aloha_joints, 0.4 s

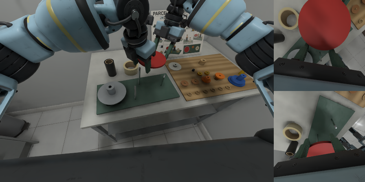R joints 124 24 -76 64 -79 103 -87, 605 -151 182, -15 21 -97, -76 -65 -3, 61. L joints 127 10 -79 90 -93 89 -149, 517 -51 187, 19 -18 -96, -76 -65 -2, 61. Torso joints 351. Base. Head -5 54. Camera 206 -6 441, 58 -5 -81, -8 -100 0
[2.217, 0.171, -1.382, 1.574, -1.626, 1.562, -2.595, 0.55, 2.163, 0.425, -1.320, 1.124, -1.380, 1.805, -1.526, 0.55, 0.351, 0.000, 0.000, 0.000, -0.080, 0.949]

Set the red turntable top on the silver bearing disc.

[2.216, 0.166, -1.382, 1.568, -1.635, 1.551, -2.597, 0.55, 2.160, 0.422, -1.317, 1.129, -1.369, 1.804, -1.521, 0.55, 0.351, -0.001, 0.004, 0.000, -0.080, 0.949]
